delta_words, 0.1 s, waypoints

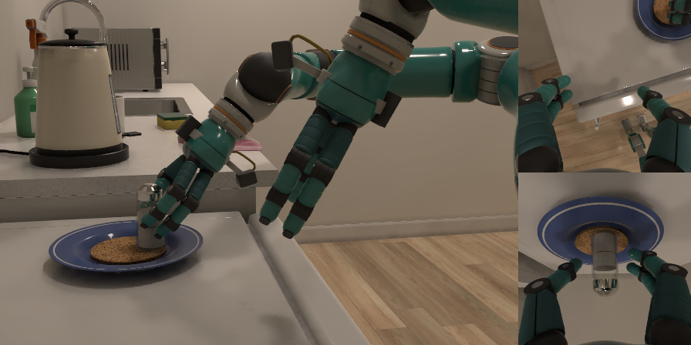R -141 227 756, -64 74 -22, 32 0 -95, 65, tips 0 -42 146, 12 41 147, -12 40 146. L 31 150 543, -46 89 2, 17 6 98, 95, tips 0 57 145, 12 -55 146, -12 -56 147. Camera 286, 0 22 98, 100 0 0

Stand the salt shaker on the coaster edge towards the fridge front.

R right 0 tipaway 0 open 3t500498500i500502500m500502500 L right 0 open 1t500500500i500500500m500499500
